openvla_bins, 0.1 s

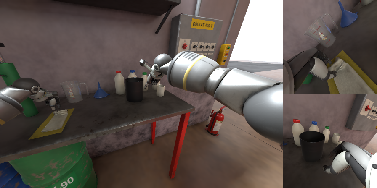R 32 -51 556, -44 69 58, 36 -46 81, 15, tips 12 20 104, 13 59 105, 6 37 63, -9 34 56, -18 33 50. L -487 86 549, -1 90 44, 32 42 -85, 13, tips 13 -21 104, 13 -58 105, 5 -37 63, -8 -34 56, -18 -33 50. Head 24 24. Camera 1249, 0 -91 -41

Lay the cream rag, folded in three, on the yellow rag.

128 128 128 128 128 128 49 128 128 128 128 128 128 128 128 128 128 128 128 128 128 128 129 133 128 130 128 128 39 128 132 129 128 125 129 128 128 129 127 128 129 128 128 129 128 128
